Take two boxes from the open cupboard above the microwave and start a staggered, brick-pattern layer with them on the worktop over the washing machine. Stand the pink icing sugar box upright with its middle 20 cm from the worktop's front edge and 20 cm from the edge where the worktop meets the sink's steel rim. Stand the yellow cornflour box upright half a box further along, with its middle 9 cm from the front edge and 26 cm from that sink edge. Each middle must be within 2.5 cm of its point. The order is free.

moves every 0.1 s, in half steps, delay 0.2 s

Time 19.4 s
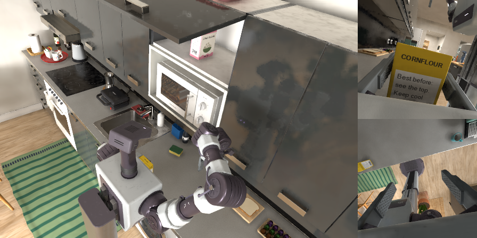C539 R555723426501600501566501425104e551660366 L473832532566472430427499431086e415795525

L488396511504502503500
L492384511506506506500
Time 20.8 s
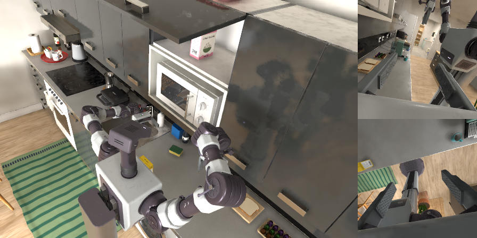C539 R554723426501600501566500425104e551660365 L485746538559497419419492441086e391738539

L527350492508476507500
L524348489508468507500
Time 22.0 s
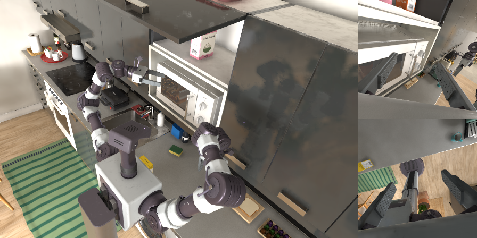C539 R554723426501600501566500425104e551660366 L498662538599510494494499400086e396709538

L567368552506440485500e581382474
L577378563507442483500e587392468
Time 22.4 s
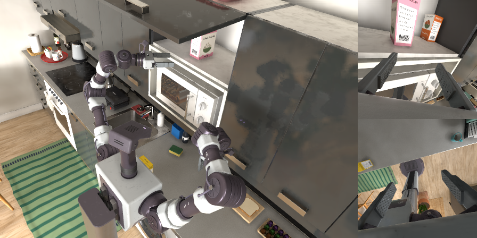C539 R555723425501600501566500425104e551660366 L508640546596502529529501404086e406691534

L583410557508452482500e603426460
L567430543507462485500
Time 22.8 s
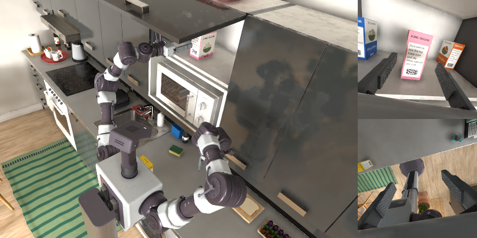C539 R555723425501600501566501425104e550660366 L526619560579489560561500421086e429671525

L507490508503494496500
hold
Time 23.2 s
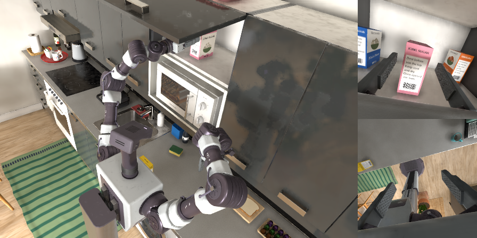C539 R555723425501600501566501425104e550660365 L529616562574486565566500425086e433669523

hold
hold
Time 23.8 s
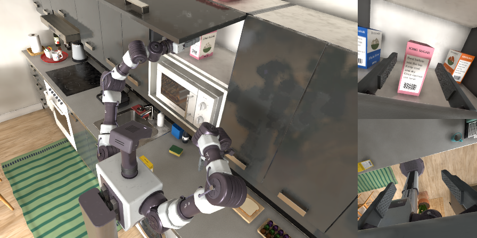C539 R555723425501600501566501425104e550660365 L529616562574486565566500425086e434669523

hold
L499498498500500500506
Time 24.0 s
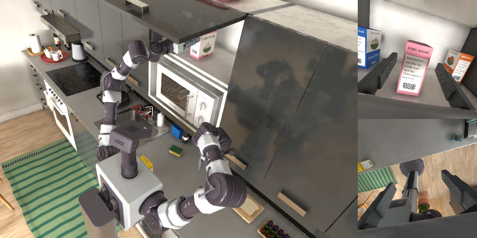C539 R555723425501600501566501425104e550660365 L529616562574486565566500425086e434669523

hold
hold
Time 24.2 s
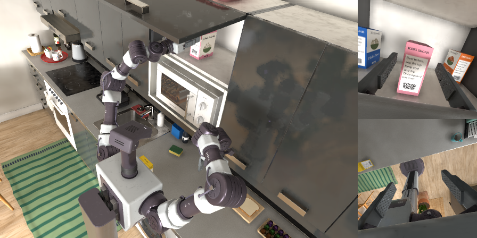C539 R555723425501600501566501425104e550660365 L529616562574486565566500425086e434669523

hold
L500498496
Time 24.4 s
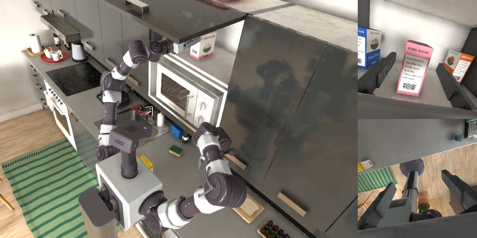C539 R555723425501600501566501425104e550660365 L530616562574486565566500425092e434669523

L512500505
L531500515
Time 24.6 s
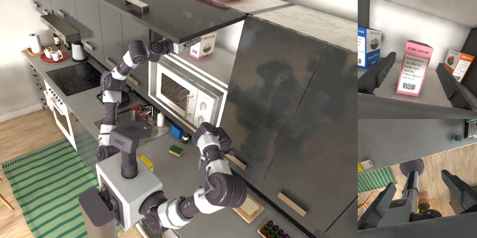C539 R555723425501600501566501425104e550660365 L530616562574486565566500425092e434669523

L553502535
L570502549
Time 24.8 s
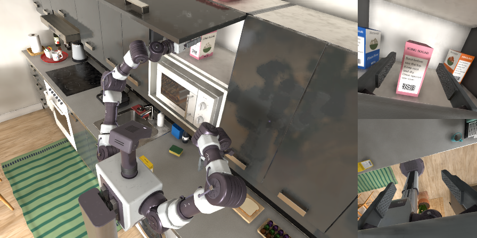C539 R554723425501600501566501425104e550660365 L532616563574486565566500425092e436669523

L571500555
L564496550e562498489
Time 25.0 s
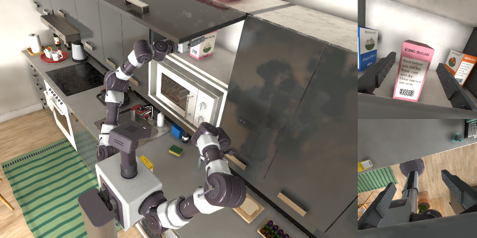C539 R555723425501600501566501425104e551660366 L539616568575486565566500425092e442669523

L545494537
L527494524501500497464
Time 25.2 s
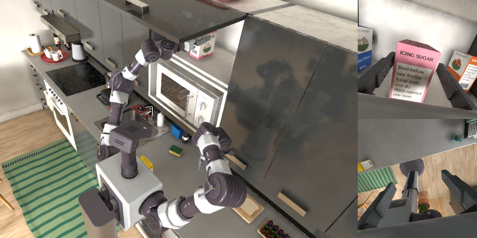C539 R555724426501600501566501425104e551660366 L546617574575487565566500425092e448669522

L509496509
hold
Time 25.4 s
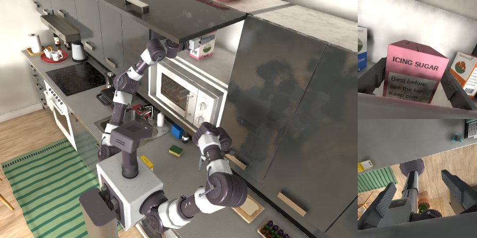C539 R555724425501600501566501425104e550660365 L550616577574486565566499425092e451669521

hold
L498500496
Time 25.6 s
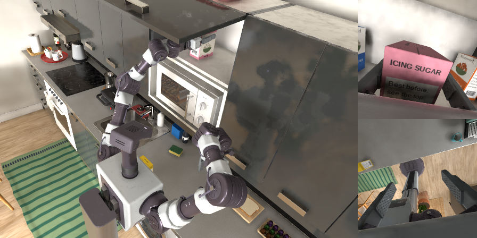C539 R555723425501600501566501425104e550660365 L550616577574486565566499425081e452669521

hold
hold
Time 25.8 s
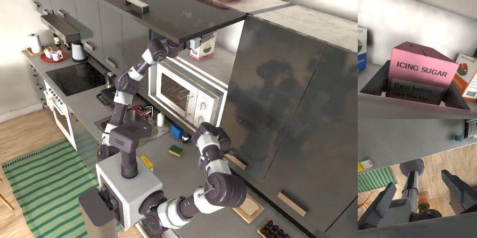C539 R554723426501600501566501425104e550660365 L549616578574486565566499425070e452669521

hold
L502498492
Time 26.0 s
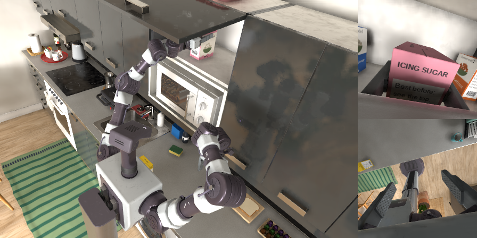C539 R555723425501600501566501425104e550660365 L549616578574486565566499425070e452669521

L500492491
L497484490
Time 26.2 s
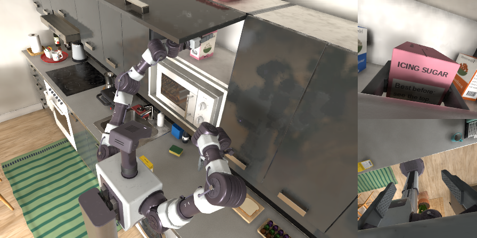C539 R555723426501600501566501425104e550660365 L549616578574486565566499425070e452669521

L493478488
L490472485
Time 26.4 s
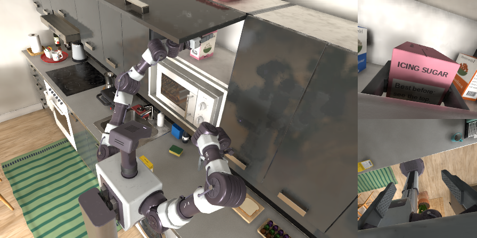C539 R555723426501600501566501425104e550660365 L549616578574486565566499425070e453669521

L488476486
L489480488
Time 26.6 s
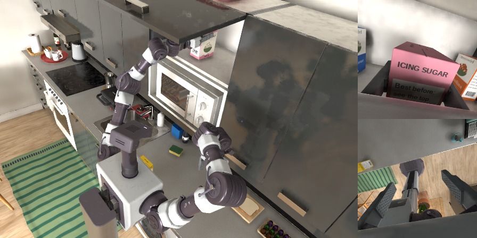C539 R555724426501600501566501425104e550660365 L549614577575487565566499425070e453667519

hold
L495492496
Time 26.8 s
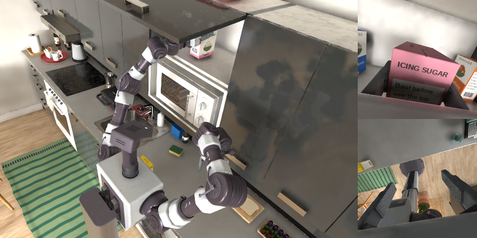C539 R555723425501600501566501425104e550660365 L549613576574486565566499425070e453667518

hold
hold
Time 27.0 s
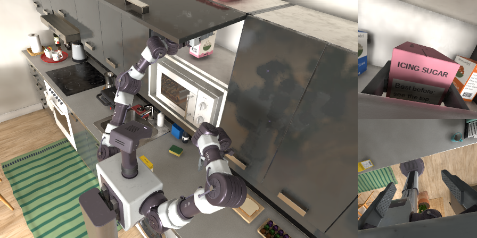C539 R555723425501600501566501425104e550660365 L548612576574486565566499425070e453667518

hold
L494494494
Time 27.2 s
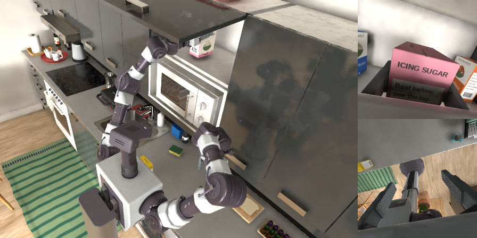C539 R555723426501600501566501425104e550660365 L548612577574486565566499425070e453667518

hold
hold
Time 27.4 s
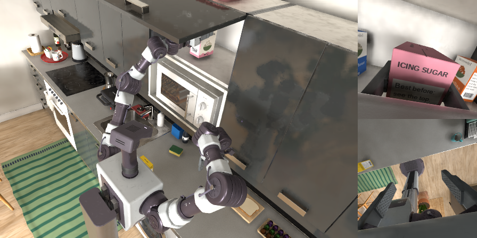C539 R555723426501600501566501425104e550660365 L549613577574486565566499425070e453667518

hold
hold
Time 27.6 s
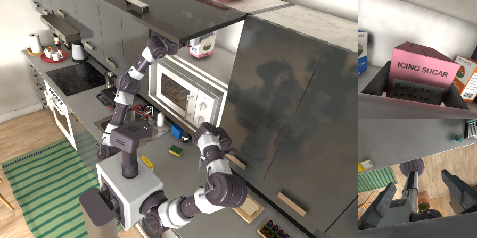C539 R555723425501600501566501425104e550660365 L548612577574486565566499425070e453667518

hold
L486492483502506499500
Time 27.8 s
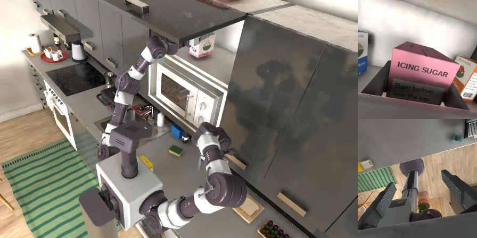C539 R555723425501600501566501425104e550660365 L548612577574486565566499425070e453667518

L469488469502514499500
L444482451502526499500
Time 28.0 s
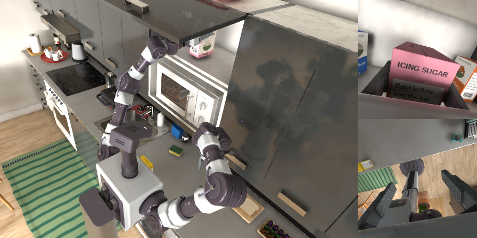C539 R555723426501600501566501425104e550660365 L548613576575486565565499424070e452667519

L421480438500536500500
L403480423500544500500e411518526
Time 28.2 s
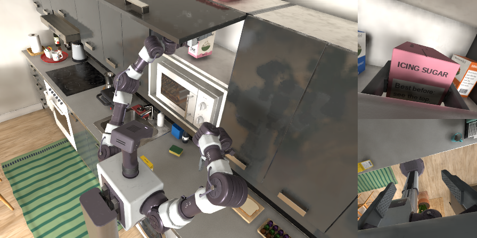C539 R555724426500600501566501425104e550660365 L544612572580486559559499419070e447668521

L397484411502550499500
L395490404502552499500
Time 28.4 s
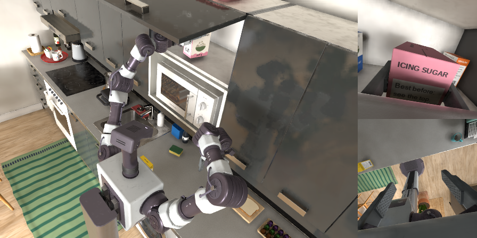C539 R555723425501600501566501425104e550660365 L536610566587487547547499412070e438669523

L397500408502552499500
L399510411501552497500
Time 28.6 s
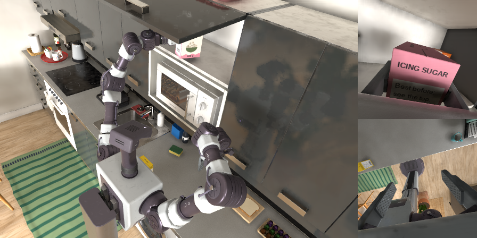C539 R554723425501600501566501425104e550660365 L525610557594487531531499405070e429672526

L399520419499552498500
L402538428500554500500e441560530
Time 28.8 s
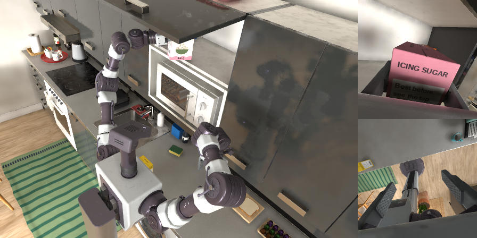C539 R554723426501600501566501425104e551660365 L515611548598486515515499401070e422676529

L405560438502554499500e441576539
L418588454502552499500
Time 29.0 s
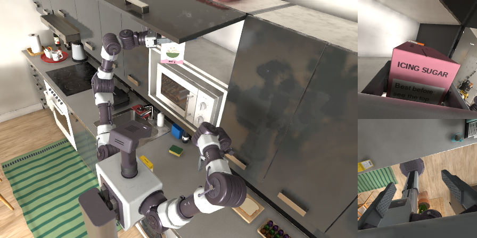C539 R555723426501600501566501425104e551660365 L506614541599486497497498400070e416681531

L434606470502550499500
L449626487503546501500
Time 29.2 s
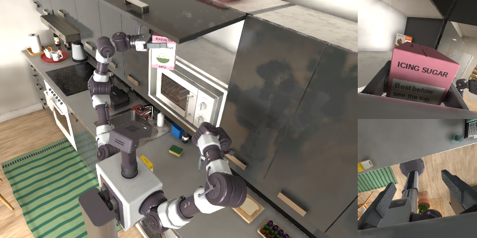C539 R554723425501600501566501425104e551660365 L497622537597486480480499402070e410691536

L461636499504542503500
L467642507504538503500
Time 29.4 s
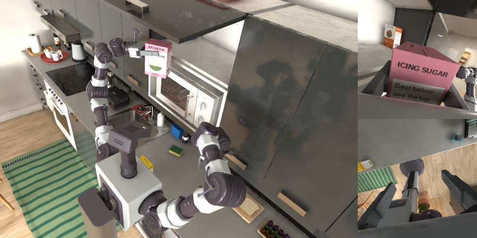C539 R554723426501600501566501425104e551660365 L493631535594486468468499405070e408696538

L469640510504534503500
L474644512505530504500
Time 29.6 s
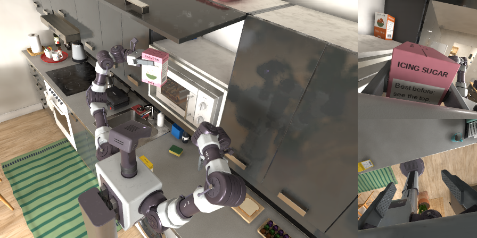C539 R555723426501600501566501425104e551660365 L488648537587488453453500412070e403713542

L478648514505526504500e453570485
L482652521505524504500
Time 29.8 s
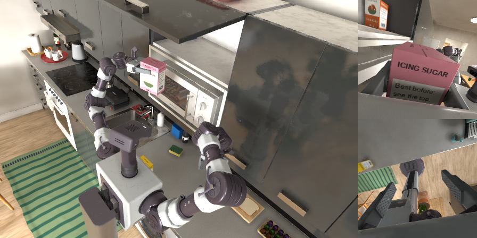C539 R555723426501600501566501425104e551660365 L486662538582489444444500417070e398722542

L480652527503522505500
L485650531503518505500
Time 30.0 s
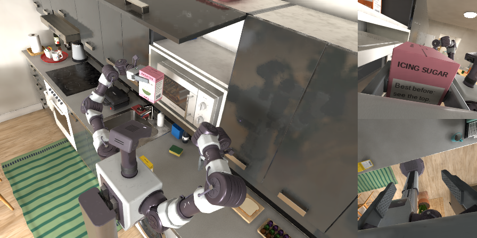C539 R554723426501600501566501425104e551660365 L484677541578491438437501422070e393728540

L491648530503514505500
L493648524504512503500
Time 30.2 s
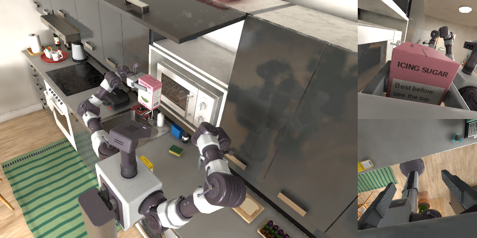C539 R554723426501600501566501425104e550660365 L482692544574493433432501426070e391732539

L492648518503510501500
L492648514
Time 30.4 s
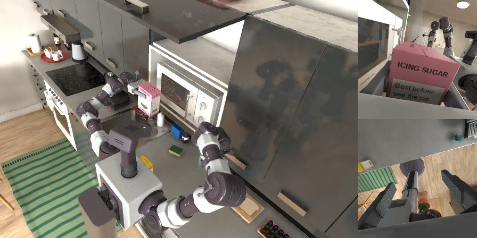C539 R555723426501600501566501425104e551660365 L481702547572495430430501428070e390733539

L494648510499502498500
L498648508501500497500
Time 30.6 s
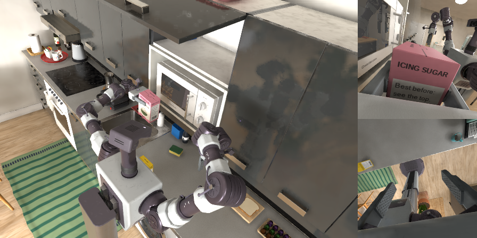C539 R555723426501600501566501425104e551660365 L481721550569495428428502431070e389736538

L505646509500500496500
L510642518498500496500
